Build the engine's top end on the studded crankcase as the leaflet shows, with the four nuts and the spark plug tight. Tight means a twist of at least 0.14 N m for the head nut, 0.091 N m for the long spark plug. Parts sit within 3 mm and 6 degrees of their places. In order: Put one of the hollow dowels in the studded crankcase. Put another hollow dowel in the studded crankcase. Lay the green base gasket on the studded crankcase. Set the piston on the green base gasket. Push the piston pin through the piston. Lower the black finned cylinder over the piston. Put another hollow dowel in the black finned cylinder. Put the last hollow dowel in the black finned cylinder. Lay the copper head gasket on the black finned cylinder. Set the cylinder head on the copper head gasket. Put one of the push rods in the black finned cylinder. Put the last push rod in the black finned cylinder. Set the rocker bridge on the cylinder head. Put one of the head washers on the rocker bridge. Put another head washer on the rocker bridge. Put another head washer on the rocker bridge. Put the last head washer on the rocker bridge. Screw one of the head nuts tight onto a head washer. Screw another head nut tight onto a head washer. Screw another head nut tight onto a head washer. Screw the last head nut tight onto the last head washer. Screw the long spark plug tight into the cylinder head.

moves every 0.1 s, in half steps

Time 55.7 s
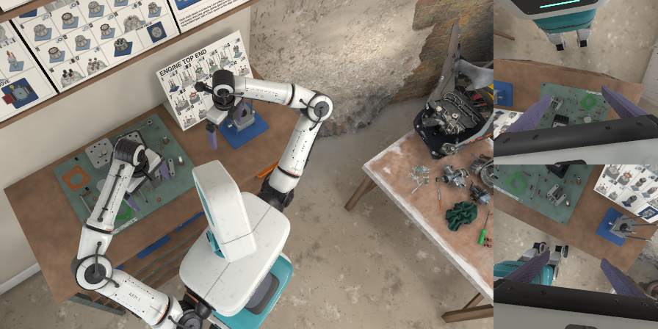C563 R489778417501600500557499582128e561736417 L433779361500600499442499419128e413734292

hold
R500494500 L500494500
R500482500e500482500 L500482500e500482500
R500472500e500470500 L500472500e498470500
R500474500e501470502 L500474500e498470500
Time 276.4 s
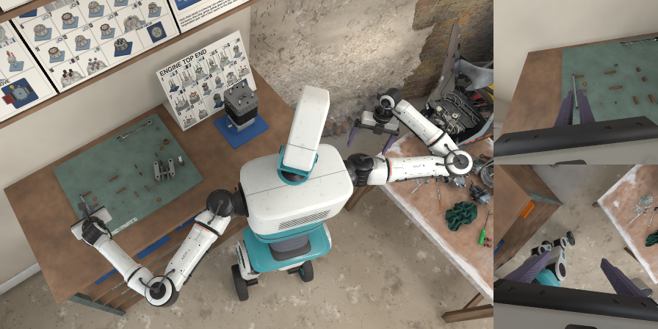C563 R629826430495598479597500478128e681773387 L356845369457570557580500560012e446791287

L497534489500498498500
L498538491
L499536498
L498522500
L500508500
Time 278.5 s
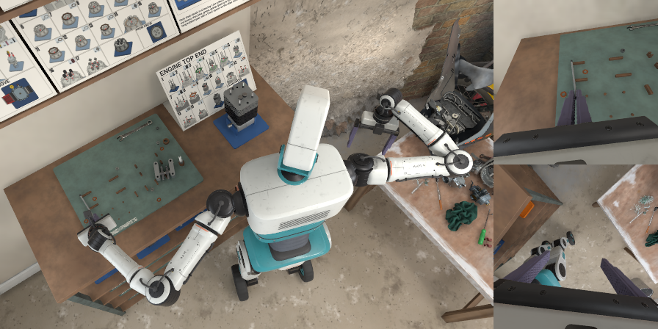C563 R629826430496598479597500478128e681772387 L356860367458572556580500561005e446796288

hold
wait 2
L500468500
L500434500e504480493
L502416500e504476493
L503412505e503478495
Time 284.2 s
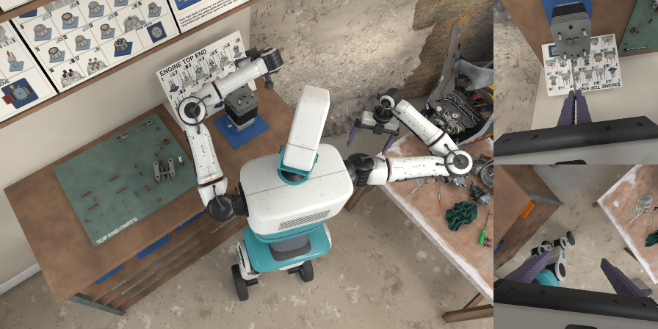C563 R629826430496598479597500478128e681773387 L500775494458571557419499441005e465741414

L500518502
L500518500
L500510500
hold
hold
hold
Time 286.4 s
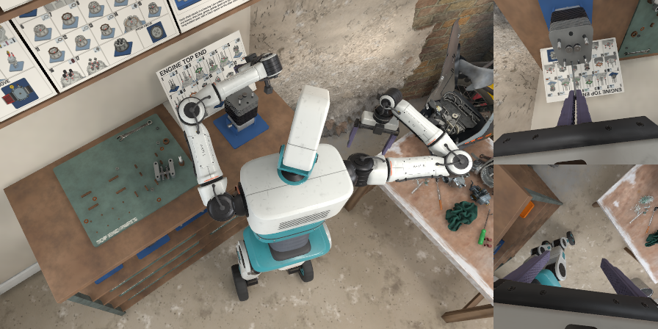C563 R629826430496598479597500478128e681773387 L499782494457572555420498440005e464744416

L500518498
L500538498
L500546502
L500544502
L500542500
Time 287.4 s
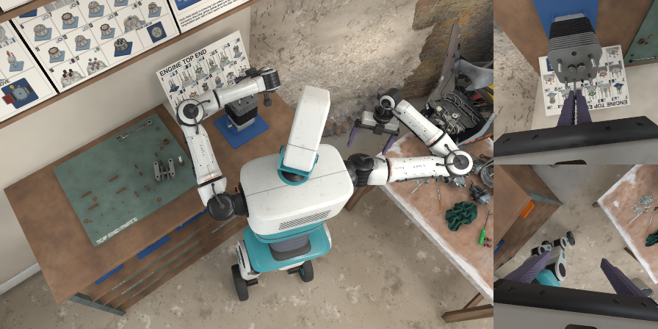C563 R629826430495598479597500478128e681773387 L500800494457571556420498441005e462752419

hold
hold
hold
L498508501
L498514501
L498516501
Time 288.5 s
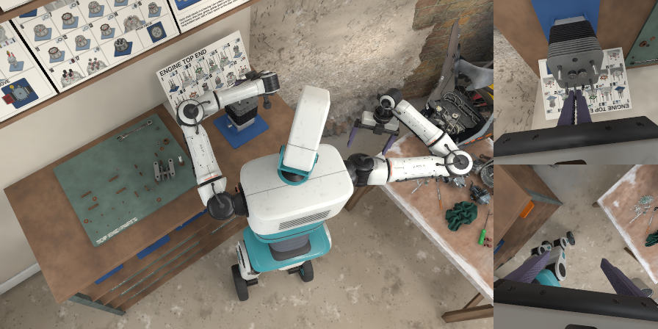C563 R629826430495598479597500478128e681773387 L500804493457571556420498441005e462753419

L497514505
L500500502
L497496503
hold
hold
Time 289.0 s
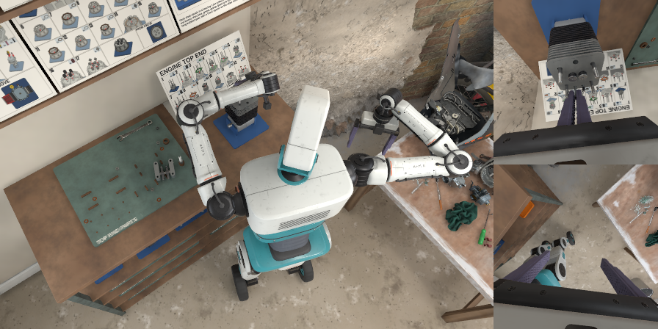C563 R629826430495598479597500478128e681773387 L500806493458572555420498441005e462754420

hold
hold
L500500500500500500500
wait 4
L500498502500500500515
L497494503502500500505
hold
L498496501
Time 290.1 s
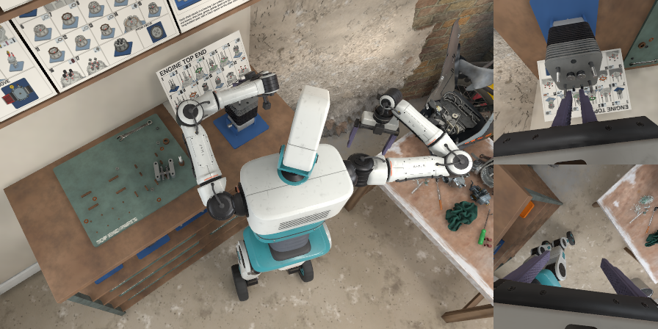C563 R629826430496598479597500478128e681773387 L499805493457572555420498440019e461754419

hold
hold
L501490502
L500470500
L500458500
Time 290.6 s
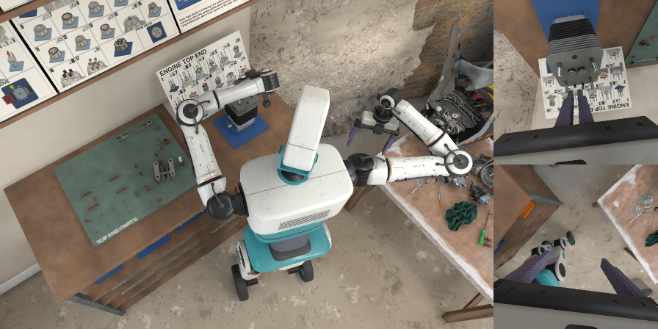C563 R629826430496598479597500478128e681773387 L499802494457571556420498441010e462752419

L500458498
L500468500
L500484500
hold
hold
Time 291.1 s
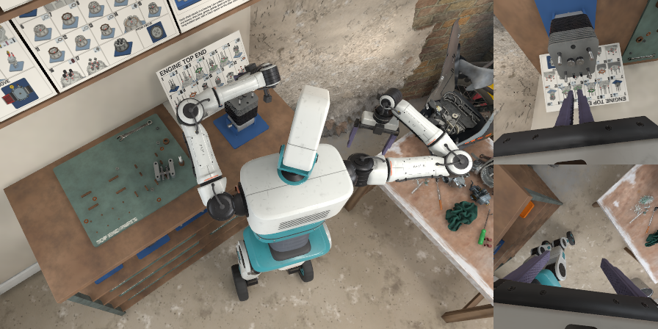C563 R629826430496598479597500478128e681773387 L500795494458572555420498441010e463749418

L483496485494502499500
L463492466488504497500
L441500448485506494500
L428514434481508493540
L423530427477508492540
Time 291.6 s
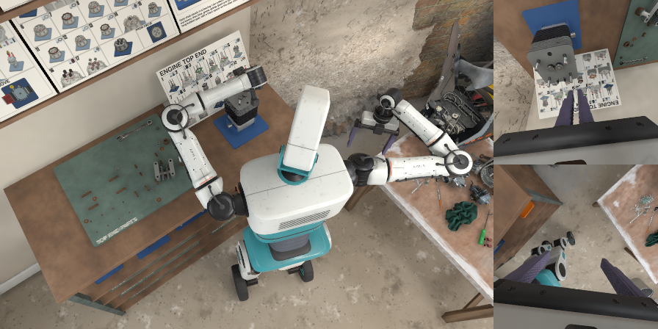C563 R629826430495598479597500478128e681773387 L488795484463578550417495445010e449749410

L425542428477508492540
L429546431477508492540
L428548432477510492540
L428550434478510490540
L428550434480508491540
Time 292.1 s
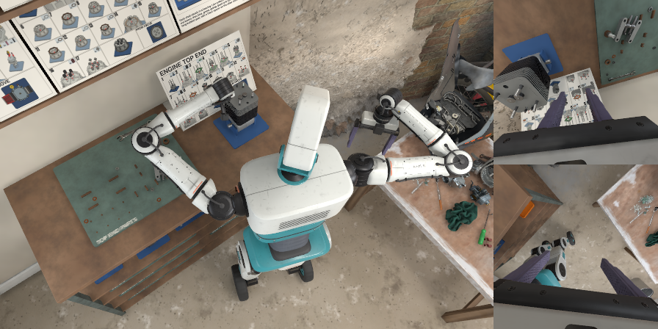C563 R629826430495598479597500478128e681773387 L468807465473590536411492454050e427758394

L430552433480508491540
L433552431480508491528
L432554433482508491500
L432556435482510491500
L432558435482510491500
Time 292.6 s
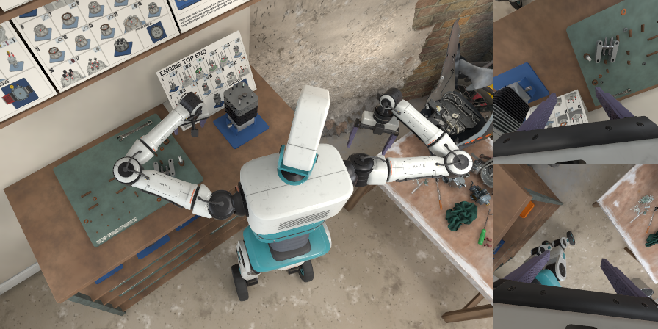C563 R629826430495598479597500478128e681773387 L449822447484596522407493464097e414770373

L432558435482508491500
L431560437482508491500
L433560438482510491500
L435560438484510490500
L438558441486508490500
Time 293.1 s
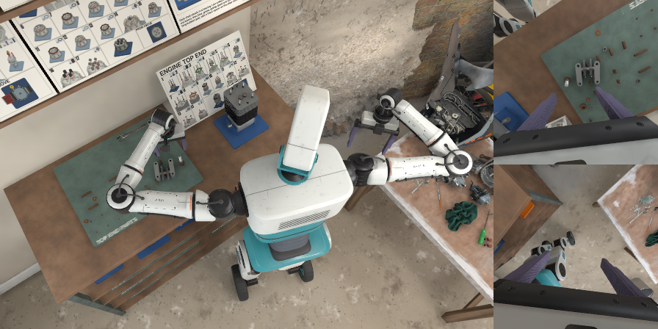C563 R629826430495598479597500478128e681773387 L431838429495600506404497473097e410778353

L450550452487506493500
L468542465491506496500
L483538479
L488538489498500500500
L495538497
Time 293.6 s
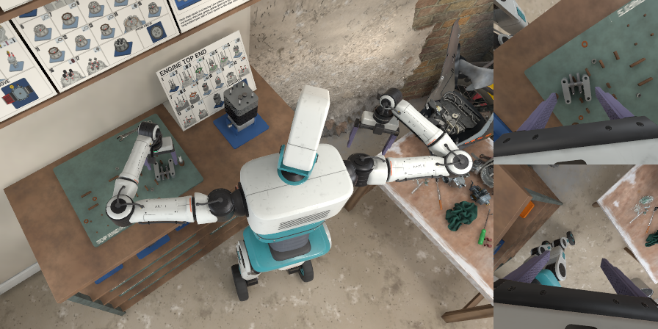C563 R629826430495598479597500478128e681773387 L423851421499600500403499478097e411781346

L498536501
L500522502
hold
hold
hold
hold
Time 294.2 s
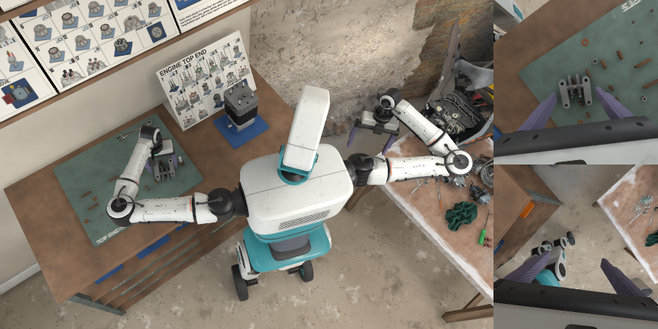C563 R629826430496598479597500478128e681773387 L422856421499600499403499477097e411782347

L500516502
L499534504
L500536502
L500528502e498498508
L500522500
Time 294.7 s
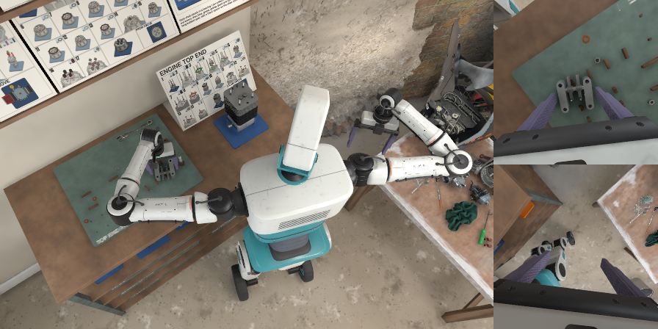C563 R629826430495598479597500478128e681772387 L422862421499600499403499477097e410782348

L500514500
L500508498
L500502500
hold
L500500500500500502460
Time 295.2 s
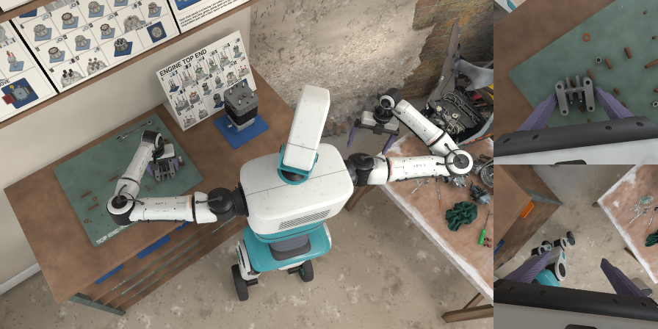C563 R629826430495598479597500478128e681772387 L422864421499600499403499477097e410782348

L500500500500500502460
L500500500500500500460
hold
L500500500500500500460
L500500500500500500490
L500500500500500500490
L500500500500500500490
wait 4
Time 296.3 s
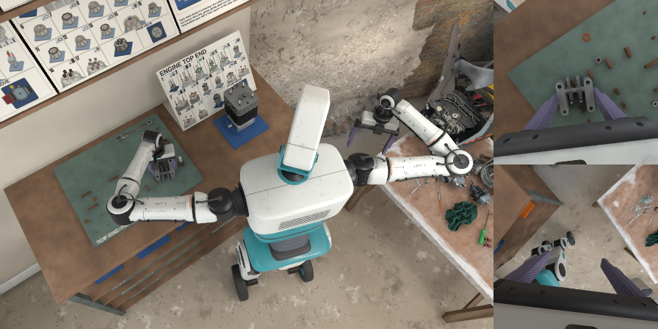C563 R629826430495598479597500478128e681772387 L422864421499600499403499477083e410782348

L500468500
L500436502
L503416503
L507410504500498500500
L514414510500496500500
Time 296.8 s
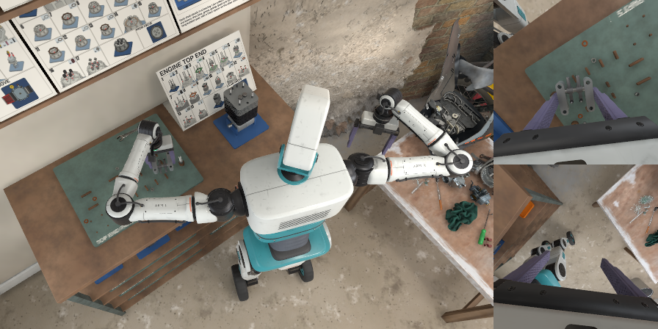C563 R629826430496598479597500478128e681772387 L423846422499600500403499476083e411780347

L521426516500492500500
L519448515500482500500
L517468513502470499500
L516476512504464499500
L515474514504464499500e502486509
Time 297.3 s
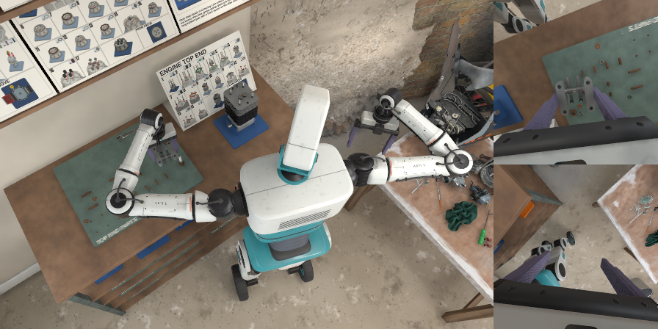C563 R629826430496598479597500478128e681772387 L428835426499600501411500454083e410778352

L518472517504464499500
L522472518504464499500
L525472517502464499500
L526472519502464499500
L526472519504464499500
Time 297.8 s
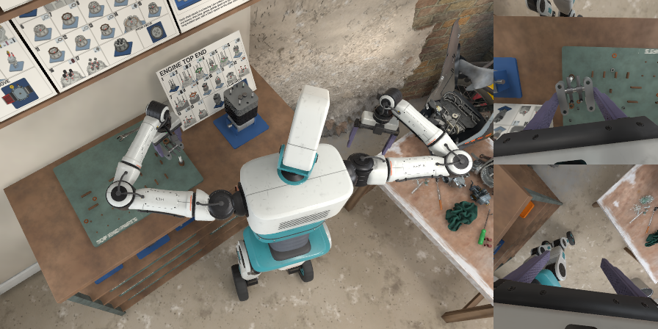C563 R629826430496598479597500478128e681773387 L434827431499600504432502426083e411774357

L526472519504464499500
L525472517504464499500
L525474517502464499500
L524476518502464499500
L526474521504464499500
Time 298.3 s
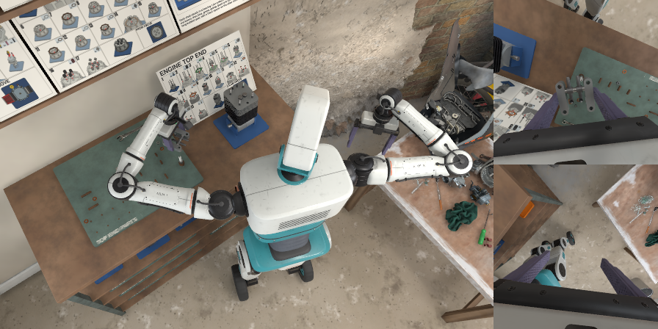C563 R629826430496598479597500478128e681773387 L441820436498600507461505408083e412771363

L526472521504464499500
L526472519504464499500e508478525
L524476518504464499500e509476523
L525476517504464499500
L523478514504464499500
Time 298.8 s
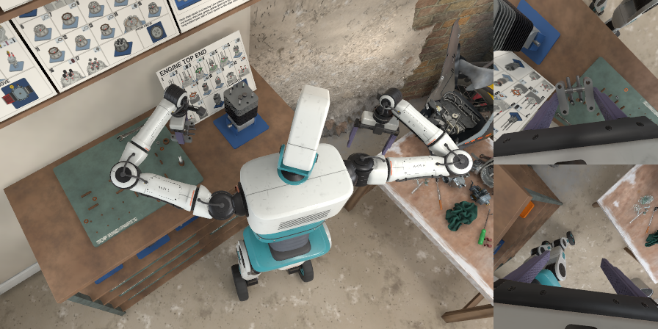C563 R629826430496598479597500478128e681772387 L448814441495599509495509401083e414766370

L523478514504462499500
L525478515502462499500
L527478515502462499500
L538474520505464497500
L547470524507466496500
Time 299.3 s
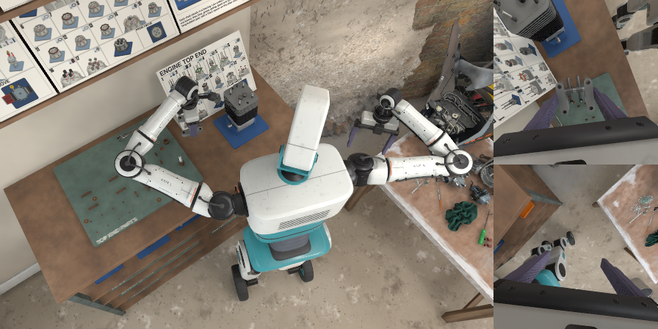C563 R629826430496598479597500478128e681772387 L456808446494599511530512405083e418762378

L554468524509466496500
L555470520509466496500
L555472518508466494500e526468529
L553476519508464494500
L551478519508464494500
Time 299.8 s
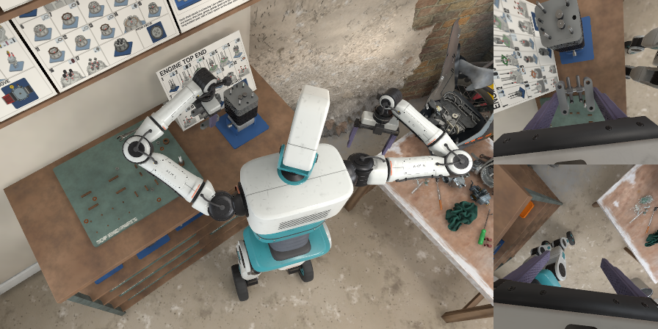C563 R629826430496598479597500478128e681772387 L470801451493598516560517422083e424754387

L552478515508464494500
L550480515508464494500
L548484516507466496500
L549488517506466493500
L551490517504464491500
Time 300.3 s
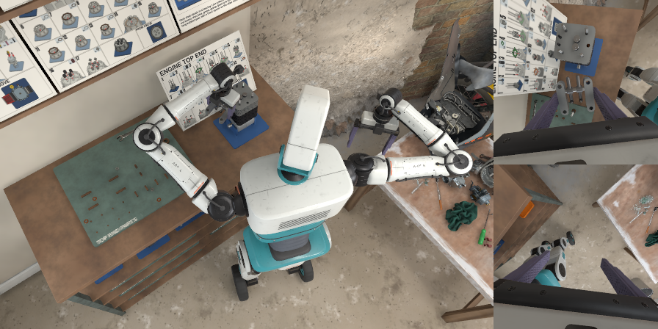C563 R629826430496598479597500478128e681772387 L484796455493598519583516447083e432748395

L550492515505464489500
L548494514505466489500
L546498516504466491500
L545500518502464490500e532482518
L541500519502464490500
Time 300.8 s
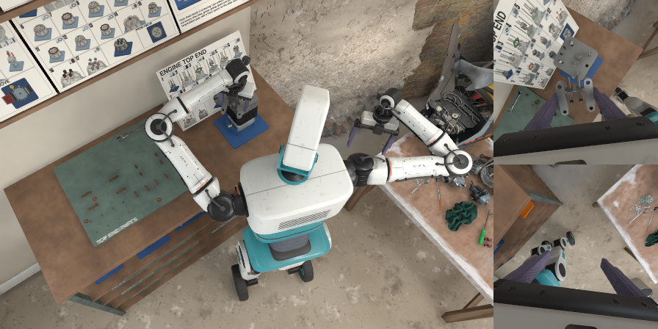C563 R629826430496598479597500478128e681773387 L497796460496598520597509479083e441744401

L536500521501466490500
L531504524499466489500
L527508525496466491500
L522508526494466490500
L519506530494466490500
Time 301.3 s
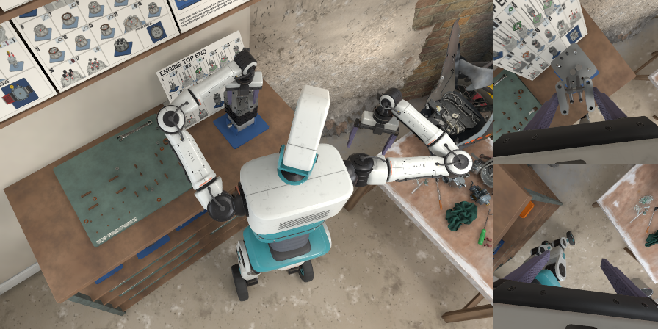C563 R629826430496598479597500478128e681773387 L504798466499599515599500512083e449744407

L513502532494464490500
L506498534494464492500
L498492539493466496500
L491488545490468498500
L488484547488468497500
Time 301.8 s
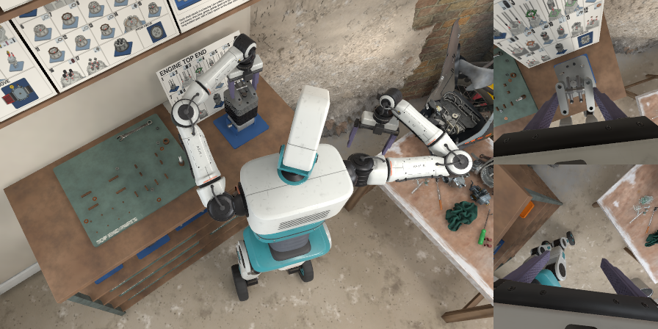C563 R629826430496598479597500478128e681773387 L504796477500600506590497543083e459745414

L487486542490470498500
L490490532494476499500
L493498521496482499500
L495512511498490500500
L496522507
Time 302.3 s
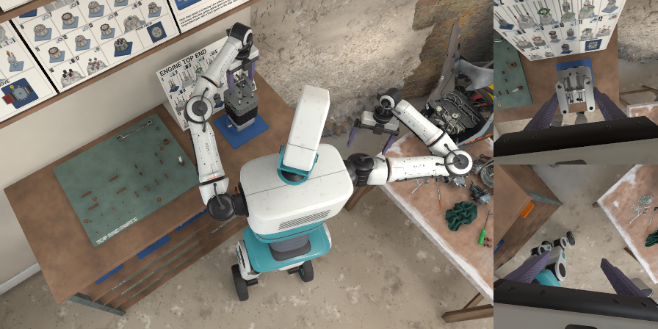C563 R629826430496598479597500478128e681773387 L502797483501600501581498558083e469747419

L497516503
hold
hold
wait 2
L502502500
L502506499500500502500
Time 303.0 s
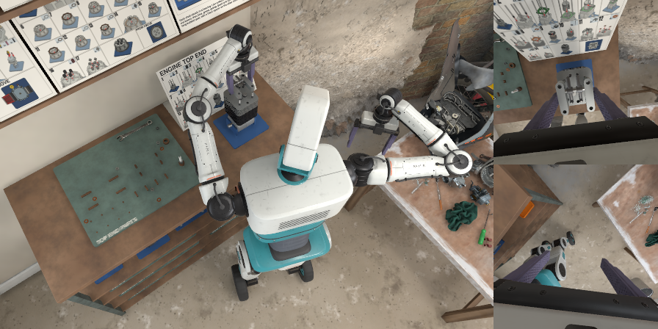C563 R629826430496598479597500478128e681773387 L502799484501600501581498558083e468748419

L503508497
L502508499
L500508500
L500508500
L500506500
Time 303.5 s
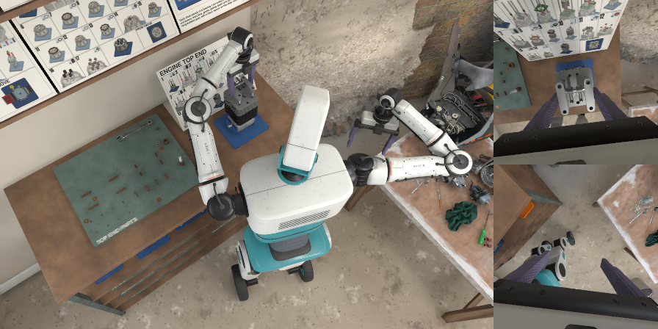C563 R629826430496598479597500478128e681773387 L503801483500600501581499558083e468749419

L500506498
L500504498
L500502500
L500502500
L500504500
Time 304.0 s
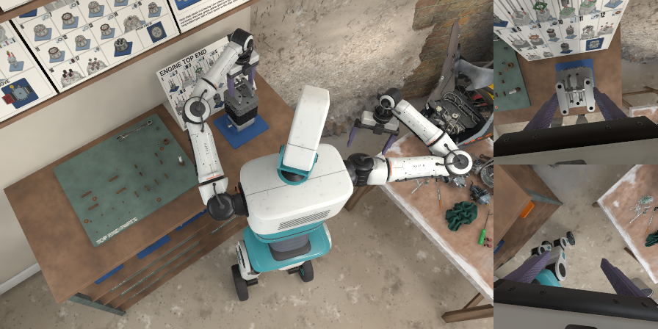C563 R629826430496598479597500478128e681773387 L503803483500600501581499558083e467750419

L500504500
L500504500
L500504500
hold
hold
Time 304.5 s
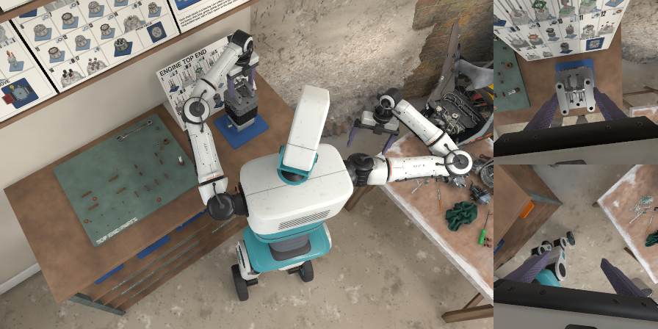C563 R629826430496598479597500478128e681773387 L503804483500600501581499558083e466750420

hold
L502516500
L502532500
L502530500
L502518500
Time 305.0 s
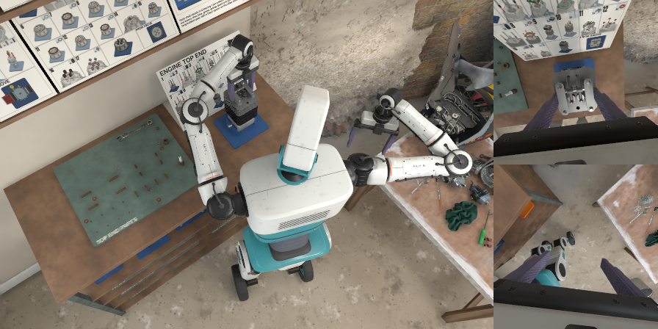C563 R629826430496598479597500478128e681773387 L503810483500600501581499558083e465752420

L502510500
L502508500
L502506500
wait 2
L500506500498500500514
L500504500498500500508
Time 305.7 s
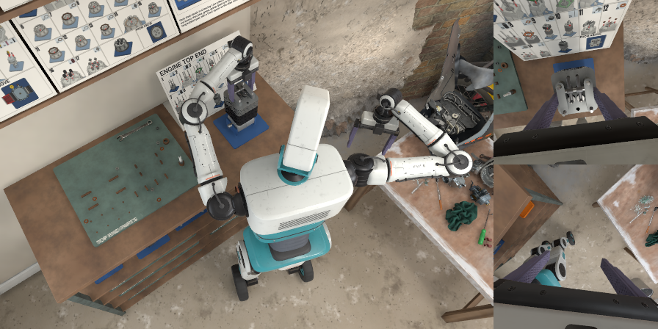C563 R629826430496598479597500478128e681773387 L503811483501600501581499558083e464753420

hold
L502502500
L502488500
L500472498
L499464498
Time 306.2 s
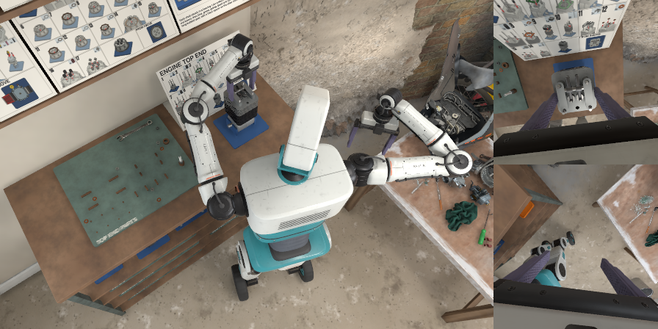C563 R629826430496598479597500478128e681773387 L503808483501600500581499558091e466752420

L500470500
L500484500
hold
L500500500
hold
L500496500
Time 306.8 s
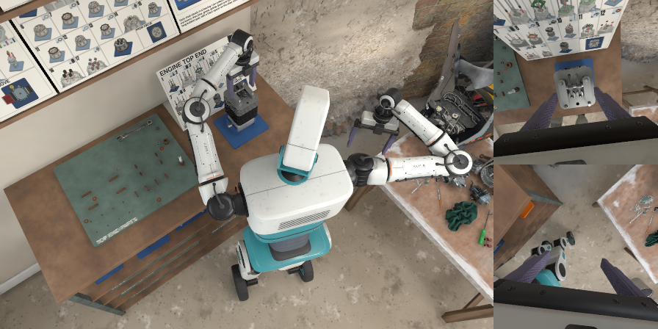C563 R629826430496598479597500478128e681773387 L503804483501600500581499558091e467750420

L499474498
L497454487
L496460458
L494480435
L492494434
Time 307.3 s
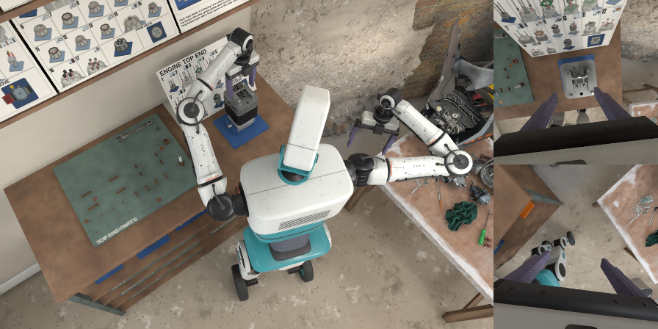C563 R629826430495598479597500478128e681773387 L502796475501600501581499558091e461746415

L494500449
L499502473
hold
L500500498
hold
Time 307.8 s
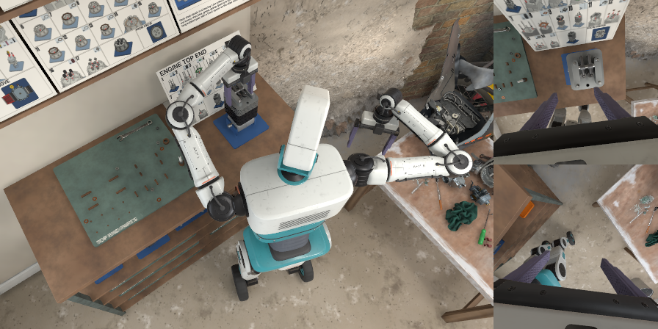C563 R629826430495598479597500478128e681773387 L501796468501600501581499558091e455745412

B500500499
B500500490
B500500473
R502500499 L502500500 B500500456
L504500501 B500500444
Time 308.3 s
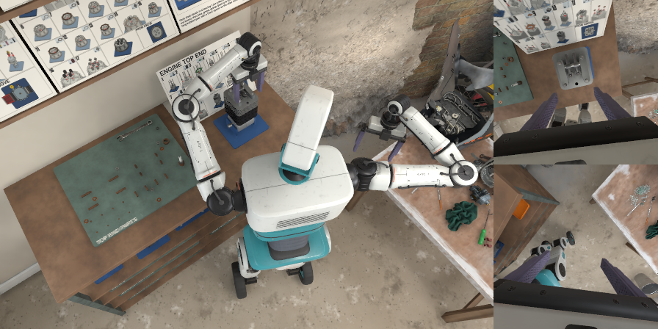C563 R636826422494598480595500468128e683773377 L512796472501600500587499550091e460745419

B500500440
B500500443
B500500454
B500500470
hold
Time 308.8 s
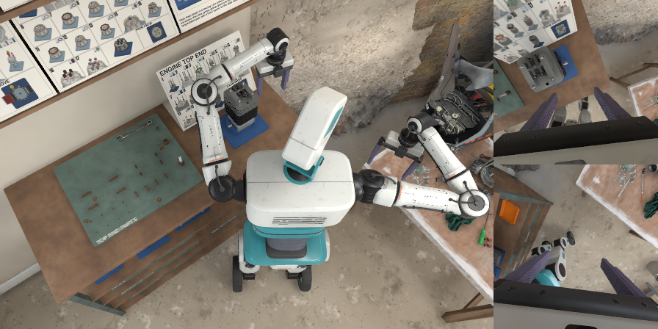C563 R646826407490598481588500453128e685773352 L533796477501600500594499535091e473745434

R498500501 L496500501
hold
hold
L502500499
hold
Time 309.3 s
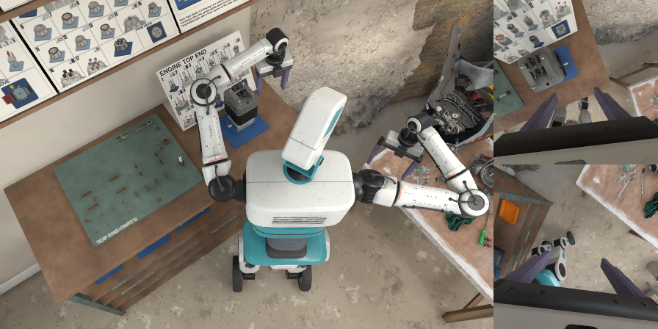C563 R645826407490598481588500453128e685773352 L532796477501600500594499535091e473745434

hold
L496500499
L478494488500502500500
L454490478500506500500
L428494465500510500500
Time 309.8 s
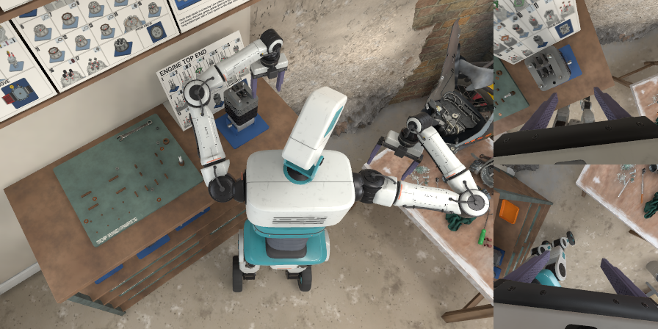C563 R645826407490598481588500453128e685773352 L525795474501600500595499532091e468744433

L410506457500512500477
L400518454500512500500
L400526456498512500460
L402534457498512500460
L406542456498514501460
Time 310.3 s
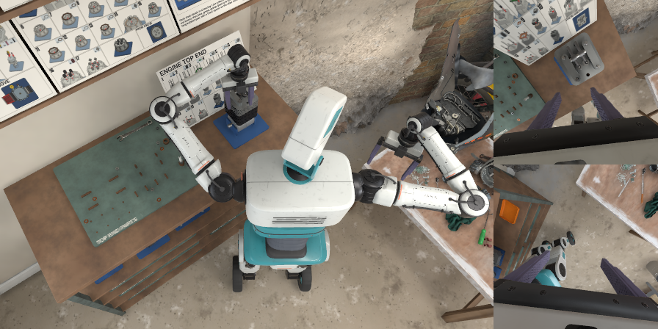C563 R645826407490598481588500453128e685773352 L498802462502600501598498521063e441751421

L407544458498514501460
L406546462500514502475e432536435
L405550466500514502500
L408552471500514500500
L409554475498512500500
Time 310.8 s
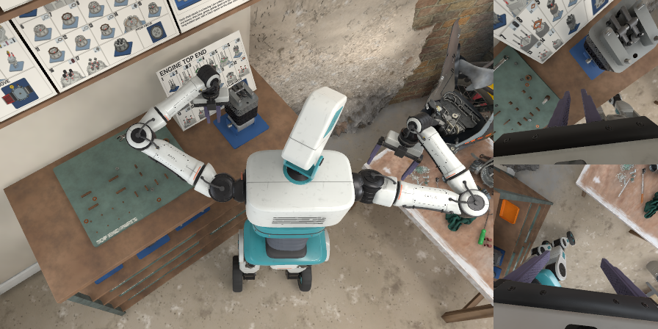C563 R645826407490598481588500453128e685773352 L473815453502600501600498507028e422763403

L408552481498512501500
L404552486500514502500
L403552490500514502500
L403554490500512502500
L403556490500512502500
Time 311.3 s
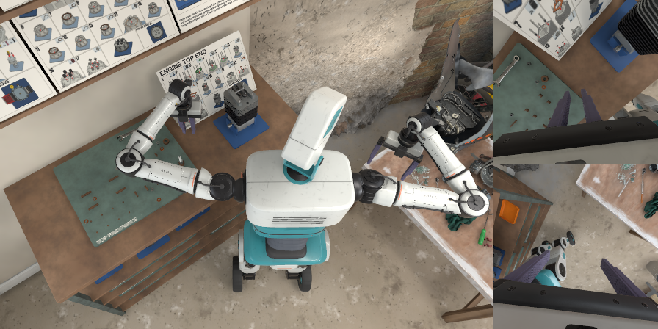C563 R645826407490598481588500453128e685773352 L447830449501600500600498495028e414775386

L403556492502512500500
L402554496502512500500
L404552496500510502500
L410548496500510502500
L426544498502510500500
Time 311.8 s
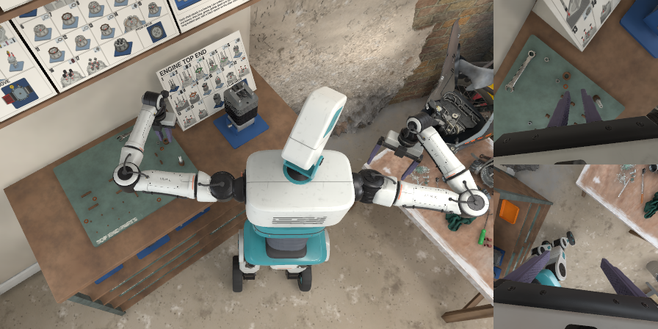C563 R645826407490598481588500453128e685773352 L422844448502600500599498485028e412780375

L444538500502508500500
L467536502
L483538502
L494540499
L500536500
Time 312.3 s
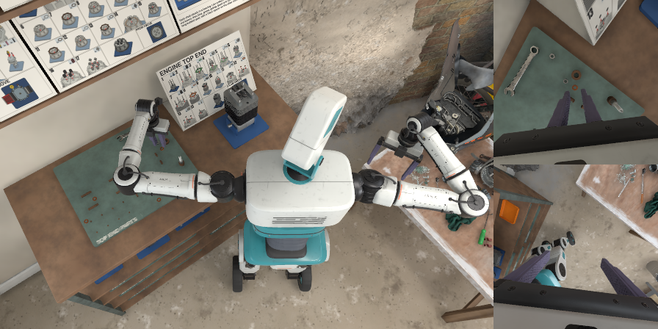C563 R645826407490598481588500453128e685773352 L415855448502600500598498482028e412781373

L500522500
hold
hold
hold
L501518502
L502538507
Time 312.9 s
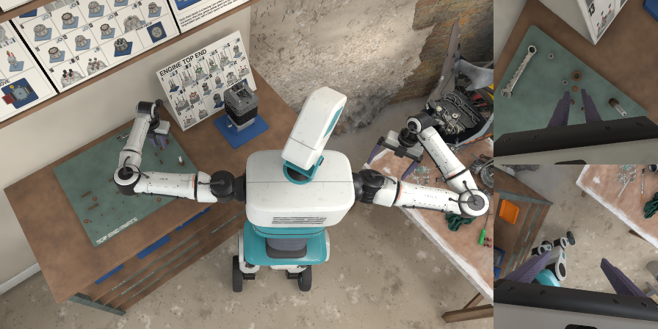C563 R645826407490598481588500453128e685773352 L415858448501600500598499482028e412782374

L500540506500500502500
L498530501
L498520500
L500514500
L500508500
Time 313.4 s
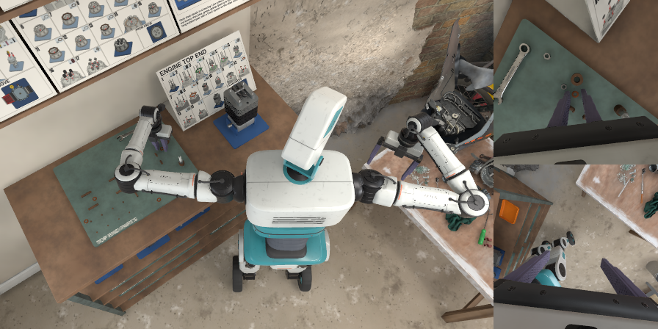C563 R645826407490598481588500453128e685773352 L415866449501600500598499482028e412782376

hold
hold
L500504500500500500472
hold
hold
hold
